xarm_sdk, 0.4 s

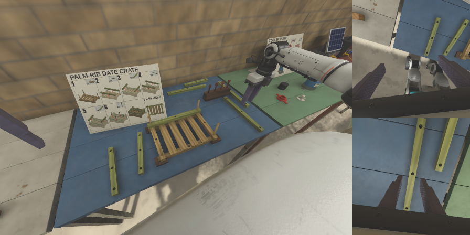R 396 -627 901, 0 1 -100, -7 -100 -1, 42. L 361 220 1118, 0 0 -100, 34 -94 0, 128. Base. Camera 139 -38 1331, 58 -32 -75, -48 -88 0
right.set_servo_cartesian([395.8, -627.1, 901.1, -179.7, 0.3, -4.1])
right.set_gripper_position(282)
left.set_servo_cartesian([360.8, 220.3, 1118.0, -179.9, 0.0, 19.8])
left.set_gripper_position(850)
base.move(0.0, 0.0, 0.0)

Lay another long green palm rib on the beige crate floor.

right.set_servo_cartesian([395.1, -632.8, 848.4, -179.9, 0.1, -4.9])
left.set_servo_cartesian([360.7, 220.4, 1118.0, -179.9, 0.0, 19.8])
base.move(-0.3, 0.0, 0.0)
